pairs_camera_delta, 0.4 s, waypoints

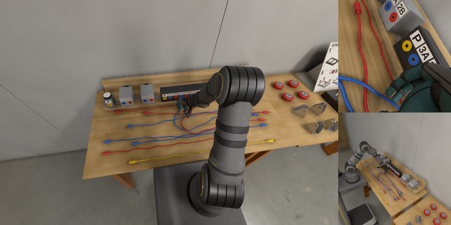R 74 -19 842, 3 53 85, -65 -64 42, 22, tips 13 22 104, 20 57 105, 5 57 106. Base. Head -9 55. Camera 1554, 0 -58 -82

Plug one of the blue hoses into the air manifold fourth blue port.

position x=-11 y=+11 z=+5 rotation rx=+0.0 ry=+0.0 rz=+0.0 grip=+1 thumb thumb_x=+0 thumb_y=+0 thumb_z=+0 index index_x=-1 index_y=+0 index_z=+0 middle middle_x=+0 middle_y=+0 middle_z=-1 | base forward=+0 left=+0 turn_left=+0.0 | head pan=+0.1 tilt=+0.0
